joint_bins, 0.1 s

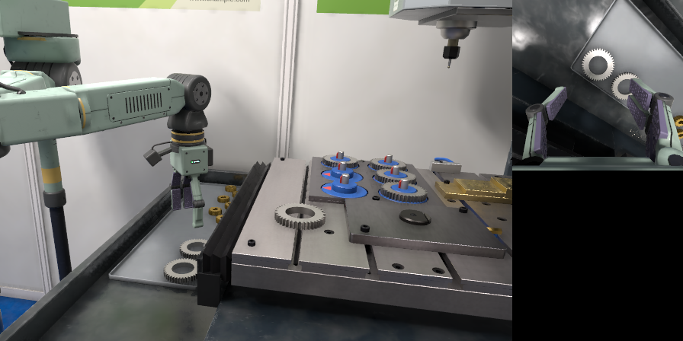R joints 75 89 -88 141 -89 92 -151, 534 -25 784, 1 1 -100, -60 80 0, 89. Torso joints 603. Base. Camera 775 -747 1111, -14 95 -29, 99 16 4

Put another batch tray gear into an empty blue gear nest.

130 124 113 127 114 122 121 190 128 128 128 128
